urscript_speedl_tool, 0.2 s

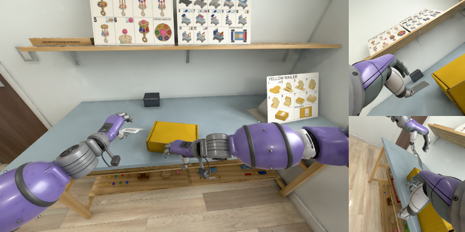R 2 446 293, -18 98 11, -82 -21 53, 72, tips 15 3 125, 21 90 126, 4 91 126, -12 91 122. L -202 336 387, 11 71 70, -11 71 -70, 41, tips 15 -19 124, 21 -75 125, 4 -75 125, -12 -76 122. Base. Head 0 36. Camera 478, 0 58 81, 100 0 0

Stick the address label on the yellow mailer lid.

speedl(in_tool([-0.079, 0.045, 0.006, 0.00, 0.00, 0.00]), a=5) # right
rq_move(62) # right
set_thumb([0.000, 0.000, 0.000]) # right
set_index([0.000, 0.000, 0.000]) # right
set_middle([0.000, 0.000, 0.000]) # right
set_ring([-0.003, 0.000, -0.005]) # right
speedl(in_tool([0.000, 0.000, 0.000, 0.00, 0.00, 0.00]), a=5) # left
rq_move(146) # left
set_thumb([0.000, 0.000, 0.000]) # left
set_index([0.000, 0.000, 0.000]) # left
set_middle([0.000, 0.000, 0.000]) # left
set_ring([0.000, 0.000, 0.000]) # left
set_base([0.000, 0.000, 0.00])
set_head([0.00, 0.00])
